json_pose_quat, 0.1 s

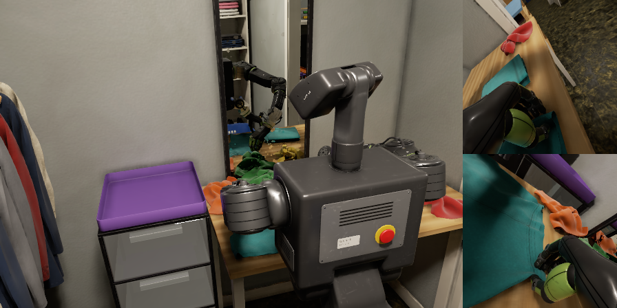R 587 -130 814, 3 8 -100, 31 95 9, 15, tips 16 36 121, 21 64 124, 4 68 124, -12 67 121, -28 69 109. L 313 -215 815, 0 0 -100, -17 99 0, 19, tips 15 -32 123, 21 -66 126, 4 -66 126, -12 -65 122, -27 -67 110. Base. Camera -602 375 1580, 90 -18 -40, -22 -97 -6
{"right": {"position": [0.587, -0.130, 0.814], "rotation": [0.007, 0.155, 0.987, 0.043], "gripper": 0.015, "thumb": [0.016, 0.036, 0.121], "index": [0.021, 0.064, 0.124], "middle": [0.004, 0.068, 0.124], "ring": [-0.012, 0.067, 0.121], "little": [-0.028, 0.069, 0.109]}, "left": {"position": [0.313, -0.215, 0.815], "rotation": [0.001, -0.086, 0.996, 0.000], "gripper": 0.019, "thumb": [0.015, -0.032, 0.123], "index": [0.021, -0.066, 0.126], "middle": [0.004, -0.066, 0.126], "ring": [-0.012, -0.065, 0.122], "little": [-0.027, -0.067, 0.110]}, "base": [0.000, 0.000, 0.000]}

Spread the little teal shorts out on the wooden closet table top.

{"right": {"position": [0.588, -0.127, 0.812], "rotation": [0.007, 0.155, 0.987, 0.042], "gripper": 0.006, "thumb": [0.016, 0.042, 0.120], "index": [0.021, 0.061, 0.123], "middle": [0.004, 0.065, 0.124], "ring": [-0.012, 0.065, 0.121], "little": [-0.028, 0.067, 0.109]}, "left": {"position": [0.312, -0.210, 0.812], "gripper": 0.014, "thumb": [0.015, -0.033, 0.124], "index": [0.021, -0.060, 0.126], "middle": [0.004, -0.060, 0.126], "ring": [-0.012, -0.060, 0.122], "little": [-0.027, -0.063, 0.110]}}
